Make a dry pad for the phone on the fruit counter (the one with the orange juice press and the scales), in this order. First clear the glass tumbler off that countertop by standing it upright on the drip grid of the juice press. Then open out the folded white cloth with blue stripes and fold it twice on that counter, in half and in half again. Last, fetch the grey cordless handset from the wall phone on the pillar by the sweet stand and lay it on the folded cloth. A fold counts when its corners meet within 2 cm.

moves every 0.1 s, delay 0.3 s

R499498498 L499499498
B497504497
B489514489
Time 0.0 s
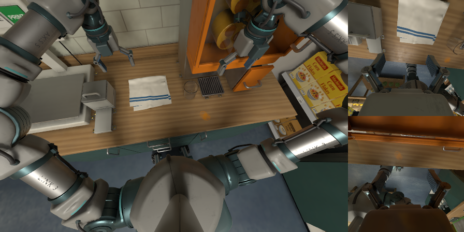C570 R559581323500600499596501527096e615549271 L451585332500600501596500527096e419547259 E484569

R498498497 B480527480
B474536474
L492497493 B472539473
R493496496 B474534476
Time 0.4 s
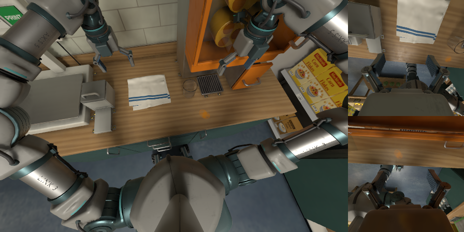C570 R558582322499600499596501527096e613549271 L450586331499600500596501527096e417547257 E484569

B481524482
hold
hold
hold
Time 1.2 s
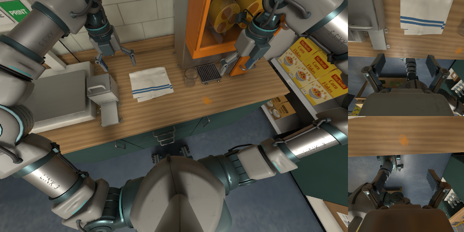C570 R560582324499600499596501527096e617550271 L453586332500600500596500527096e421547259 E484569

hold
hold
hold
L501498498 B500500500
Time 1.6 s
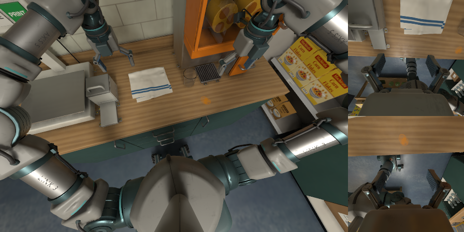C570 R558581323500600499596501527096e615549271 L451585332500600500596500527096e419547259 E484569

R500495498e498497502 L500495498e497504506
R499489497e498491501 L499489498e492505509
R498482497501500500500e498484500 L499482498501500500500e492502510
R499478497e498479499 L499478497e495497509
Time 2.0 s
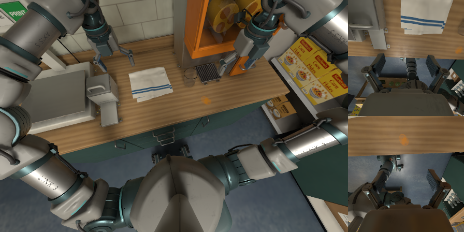C570 R559581323499600499596501527096e615549271 L451585332500600500596500527096e419547259 E484569

R500474497e496477500 L499475497e498494509
R499472498e495476500 L499473498e501492509
R499474499e495476500 L499474499e503490507
R499477499e496477500 L500477499e503488506
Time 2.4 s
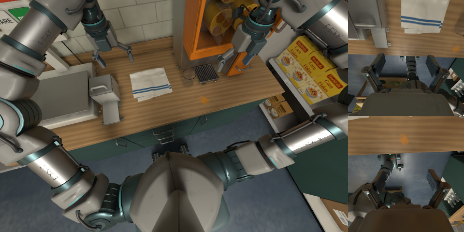C570 R557580328499600500596501527096e613550275 L450584336500600501596500527096e415554266 E484569

R499479499e497478501 L500479499e503488505
R499478499e497478501 L499479499e503487505
R499478499e497478501 L499479499e503487504
R499478499e497478501 L499479499e503486504
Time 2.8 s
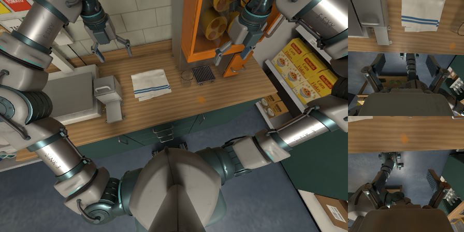C570 R556579333499600500596501527096e611549280 L448583342500600501596500527096e413558274 E484569

R499478499e498478501 L499479498e503486504
R499479499e498479501 L500479498e503486504
R499479498e498479502 L499480499e503486504
R499478499e497478502 L499479499e503486505
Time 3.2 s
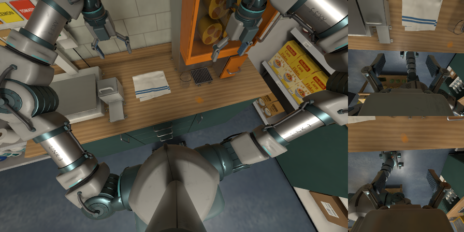C570 R554579338499600500596501527096e609549284 L447584347500600501596500527096e413561280 E484569

R499477499e497478502 L499477499e503486505
R499478499e497478502 L499478499e503486505
R499479498e498479502 L499480499e502487505
R499483498e499481503 L499484498e500489505
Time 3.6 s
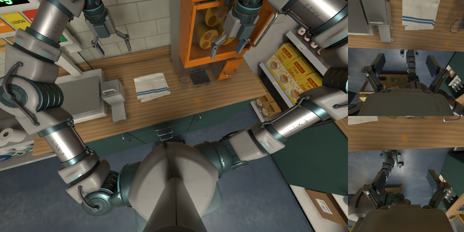C570 R553580342499600500596501527096e607549287 L446584350500600501596500527096e412564284 E484569

R499488499e499486503 L499489498e499493505
R499494499499500500500 Le501500505
R499498499
hold
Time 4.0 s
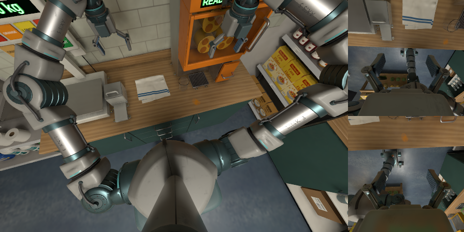C570 R553581344500600500596500527096e607549289 L445586353500600501596500527096e411567288 E484569

hold
hold
hold
R502499499501501500500
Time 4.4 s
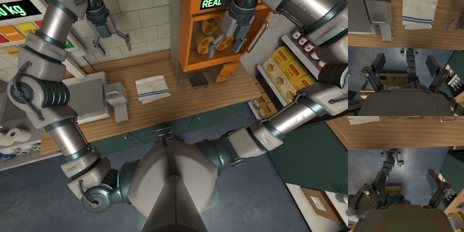C570 R553582344499600499596501527096e607548289 L445586353500600501596500527096e411568289 E484569

R509501502502503500500
R519505505502506501500
R531511507503509501500e518511493
R540517509504511502500e524515488
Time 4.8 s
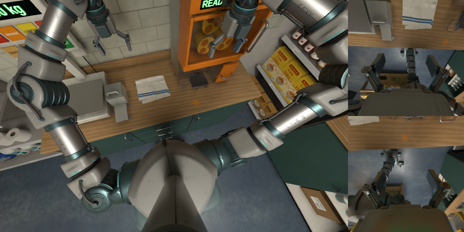C570 R554582345499600500597501526096e607548289 L445586353500600501596500527096e411567289 E484569

R547524510504513503500e528523488
R551532510504514503500e531531488
R550542509504514503500e532537488
R546552508503514504500e532544490
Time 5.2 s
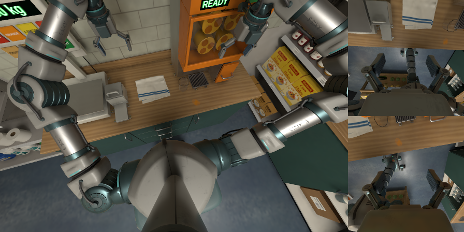C570 R568589349497600505599503512096e616554286 L445586353500600501596500527096e411568289 E484569

R536561507503511504500e529550493
R524569509504507503500e524555498
R509574510506502501500
R492573512508497499500e511558508
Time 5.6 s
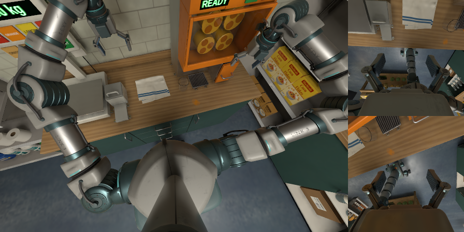C570 R589610354491599510599510491096e630571280 L445586353500600501596500527096e410568289 E484569

R476567514512491497500e504556514
R462556515515486495500
R448543514518482496500e492552522
R439533511519481498500e488544522
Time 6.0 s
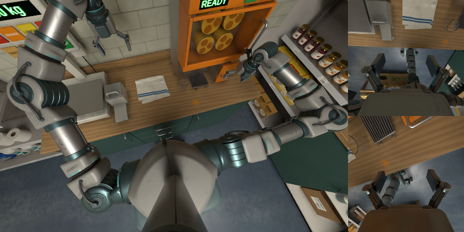C570 R590643359489597520599513493096e638596281 L445586353500600501596500527096e410568289 E484569

R433520508519480500500e485538523
R432510503518481502500e483534522
R437501499517482503500e484525519
R446497496515485503500e485517517
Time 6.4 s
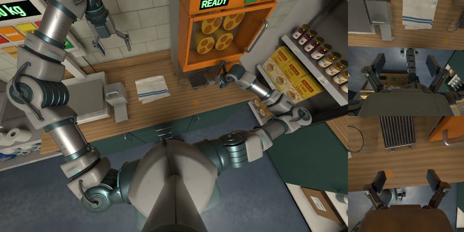C570 R567661365485590541597506522096e635618289 L445586353500600501596500527096e410567289 E484569

R457495495512488502500e489514513
R469494494508491502500e491510509
R483496496505495502500e495505504
R494497498
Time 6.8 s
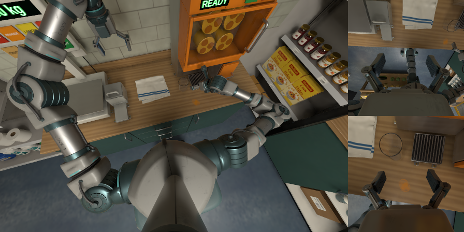C570 R542662366471578555589501545096e629630298 L445586353500600501596500527096e410568289 E484569

R499498498
hold
hold
hold
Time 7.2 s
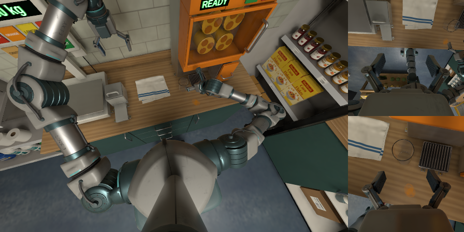C570 R535661365466574558586500551096e626633301 L445586353500600501596500527096e410568289 E484569

hold
R499497498
R499497497
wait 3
R495504505501500500500
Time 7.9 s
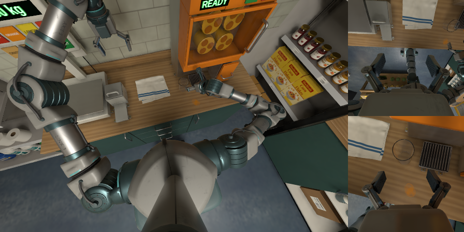C570 R535661364466574558586500551096e626633301 L445586353500600501596500527096e410568289 E484569

R490512512503500502500
R484520518505500503500
R481525523507500503500
R481526524507500504500
R482526523506500504500
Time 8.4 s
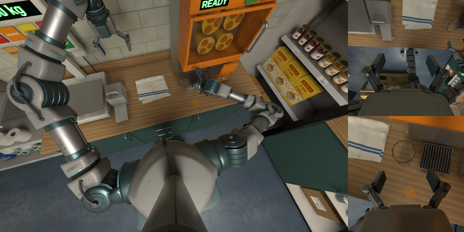C570 R533664367465573559586500551096e625635302 L445586353500600501596500527096e410568289 E484569

R485524520505500503500
R488521516504500502500
R491517512503500501500
R494513509
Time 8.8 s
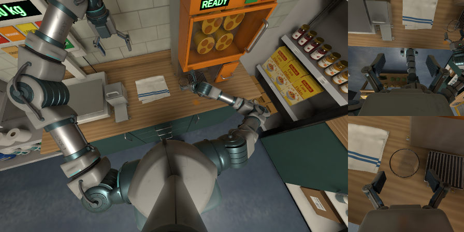C570 R526676378461565565586501551096e617646304 L445586353500600501596500527096e410568289 E484569

R497507505
R498501500501500500500
hold
R499498498500500500470
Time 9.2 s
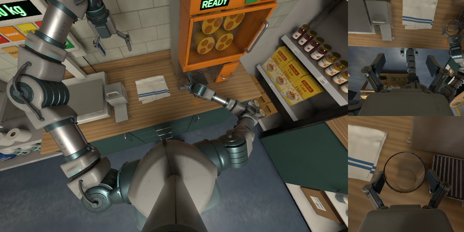C570 R522684384460562567586500551096e612652305 L445586353500600501596500527096e411568289 E484569

hold
hold
hold
hold
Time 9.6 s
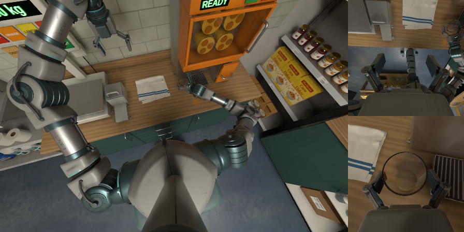C570 R521685384460562567586500551096e611653305 L445586353500600501596500527096e411568289 E484569

hold
hold
hold
R500487499
R503476501
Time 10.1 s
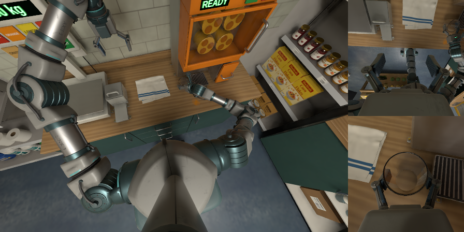C570 R521685384460562567586500551076e612653305 L445586353500600501596500527096e411568289 E484569

R513473507501503501500
R526477512501506501500
R536485517501509500500
R540493520500510500500
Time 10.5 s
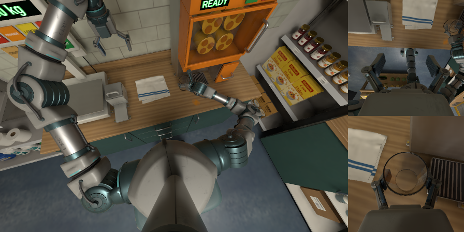C570 R523679385460562567586500551076e612651306 L445586353500600501596500527096e411568288 E484569

R541498521500510500500
R541498521500510499500
R537499518501509499500
R529502513501507500500
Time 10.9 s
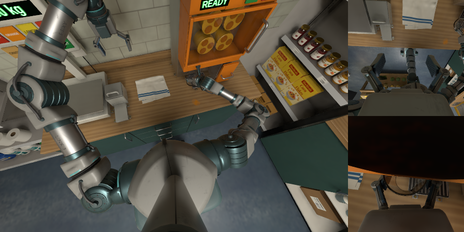C570 R539675394469562572592501539076e618645304 L445586353500600501596500527096e411568289 E484569

R516506506
R505508501
R499505499
R498500498
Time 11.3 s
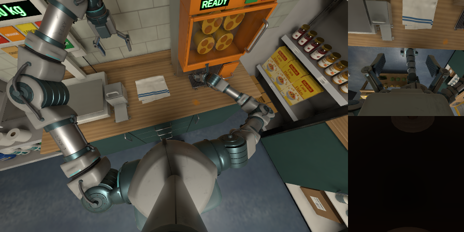C570 R553677401478561576596500528076e621642302 L445586353500600501596500527096e410568288 E484569

hold
hold
R500500498
R500503499500501500520
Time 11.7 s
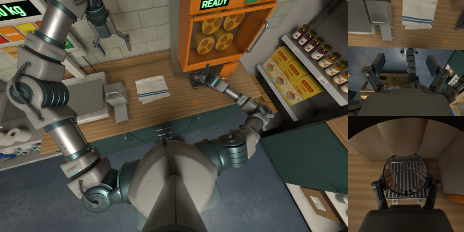C570 R553680401478561576596500528076e621643302 L445586353500600501596500527096e410568288 E484569

R499502499
R499499498
hold
hold
hold
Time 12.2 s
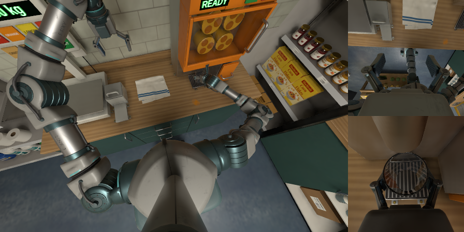C570 R553681402478561576596500527085e620644302 L445586353500600501596500527096e410568288 E484569

R502494489 L501508496500500500495e499502500
R505489478 L504519494500500500484e493502497
R508484467 L506529491e489500494
R510479459499499500500 L507537490500499499488e489499494
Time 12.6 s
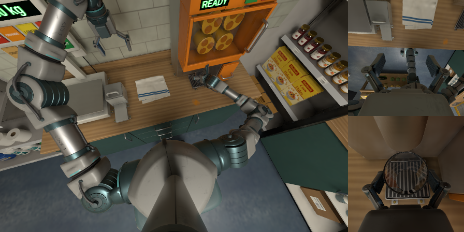C570 R553681402479561576596500527096e621644302 L445586353500600501596500527096e410568289 E484569

R510476456498499499500 L506542493e490506498
R509473458496500499497 L504543496499500499488e491514503
R502475460494500498500 L503546499e492519506
R492478464491500497491 L503547500500500500492
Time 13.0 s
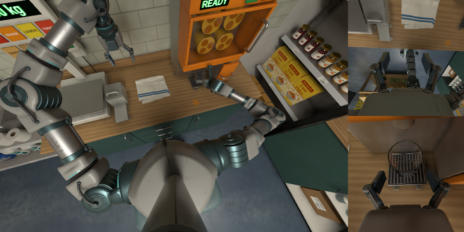C570 R557675389478562576596500527096e629635295 L448599351500600500596500527073e405567285 E484569

R475486474488500497500 L502543499
R460496484486500497489 L502537499500500499496
R451502490486500496500 L502532499
R448503493486500496489 L501529499500500500496
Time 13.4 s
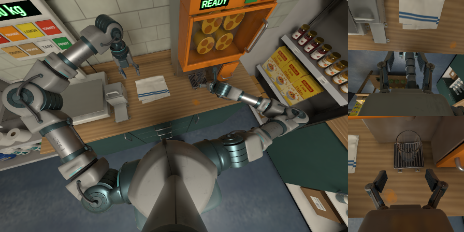C570 R558665372480568570596500527087e635621289 L450619351500600500596500528056e401574287 E484569

R447503493486500496500 L501528499501500500500
R448503493486500496490 L502527498501500500496
R449503493486500496500 L502527498e501512505
R449503493486500496490e446500535 L502528499500500499496e502511505
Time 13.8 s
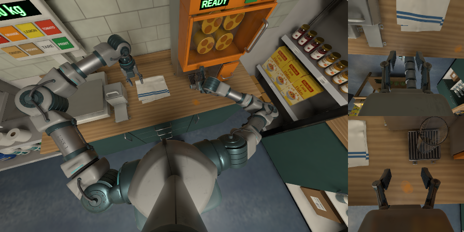C570 R540665367484582555596501527069e619639306 L451635351500600499596500528048e399581289 E484569

R449504493487499496500e452484533 L502528499
R450503493487500496491e455476530 L502527499500500500496
R451503493487500497500e454475526 L502527499
R451503494486500497490e451479520 L502527499501500500496
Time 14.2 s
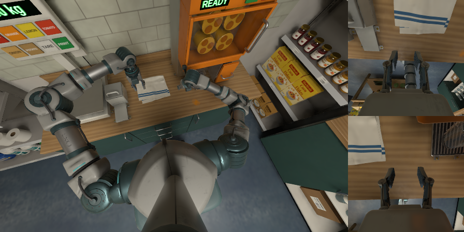C570 R517667364490593536596500527052e595645323 L452648351500600500596500528040e399586290 E484569

R451503494486500497500e449481515 L501527498
R453502494487500498495e450482511 L501526498
R463502495490500499500e459491505 L502520499
R475501496494500499500 L502513499
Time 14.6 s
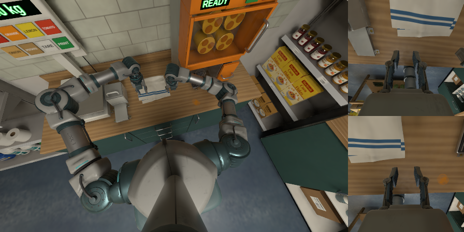C570 R496670362496599516596499527035e574635334 L454661351500600500596500528032e400592292 E484569

R488499497497500500500 L501505499
R497498498 L501501498
hold
R501499499
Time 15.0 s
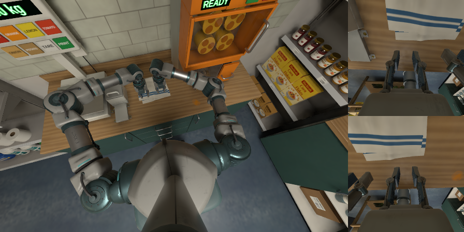C570 R480671360501600501596499527030e557630337 L455670351500600500596500528032e401597294 E484569

hold
hold
R501499499 L501497498
R502499500
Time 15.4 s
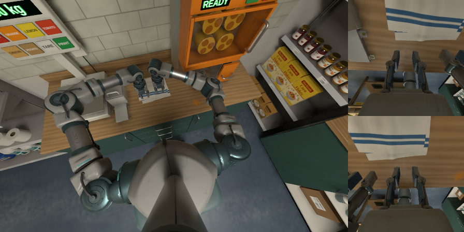C570 R479671360500600500596500527030e555630337 L455671351500600500596500528032e401597294 E484569

hold
L500498499
hold
hold
R500510498 L500510499500500500497
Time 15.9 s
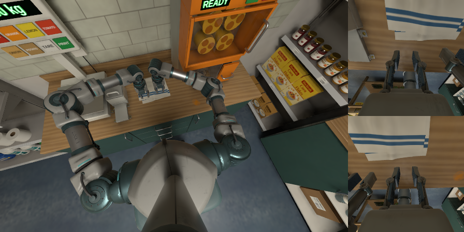C570 R479671360500600500596500527030e556630337 L455671351500600500596500528032e401597294 E484569

R500524497500500500497 L500524499
R500537497500499500500 L500537499
R500542497 L499542500
R500536497 L499536499
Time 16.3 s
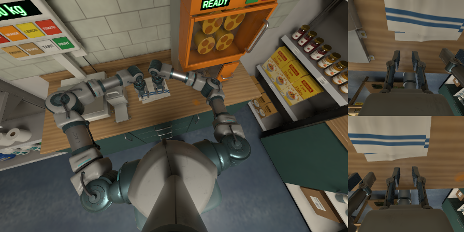C570 R479675360500600500596500527030e556631337 L454674351500600500596500528029e401598294 E484569

R501525497 L500524498
R501516498 L500516498
R501512498 L501512498
R501507499 L501506499
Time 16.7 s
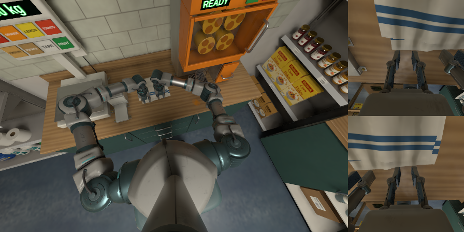C570 R479691359500600499596500528027e556638334 L454690351500600500596500528029e402608295 E484569

L500504499
hold
hold
R500503499499500500490 L501502499499499500490
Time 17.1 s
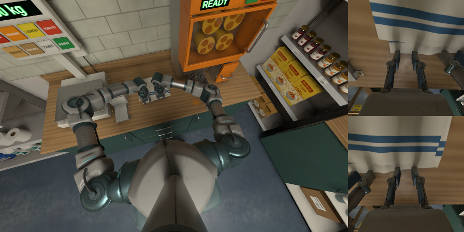C570 R479695360500600501596500528027e556641335 L454694352500600501596500528029e403611297 E484569

R499502499499500500490 L501501499499499500490
R499501499499500500490 L502501500499500499490
R500501499500500500491 L501501499499500500490
R499502499500500500491 L501501499500500500491
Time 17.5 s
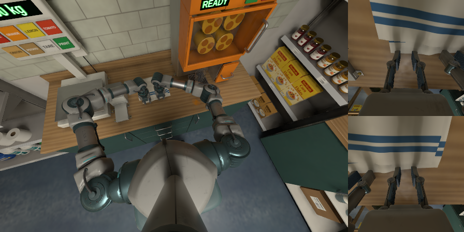C570 R479695360500600500596500528020e556640335 L454694352500600501596500529024e403611297 E484569

R499502499500500499495 L501501499500500500494
L501501499500500500495
R501500499 L500499499
R502494499 L500494499
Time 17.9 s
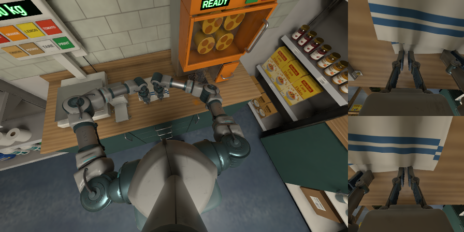C570 R478695359500600500596500529006e555640335 L455694352500600500596500528008e403611297 E484569

R502487500 L500486499
R501479500 L500478499
R500475498 L500475498
R500477498e498494502 L501478498
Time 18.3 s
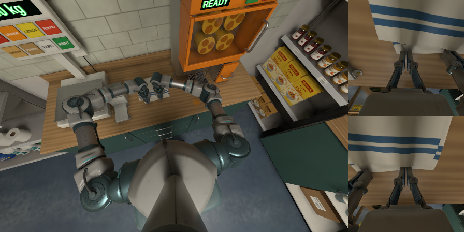C570 R478694359500600500596500529003e555640334 L455693351500600500596500528003e403610296 E484569

R501483499 L501483499
R501491499 L500491500
hold
hold
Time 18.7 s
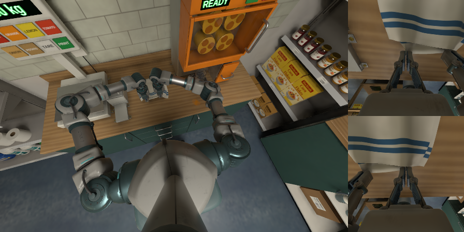C570 R478684359500600500596500529003e555636336 L455684351500600501596500528003e402605296 E484569

hold
hold
R501487494e498500500 L502487494e499491499
R503475489501500501500e504493502 L503475488501500501500
R504463483503500501500e508484505 L504462483503500501500
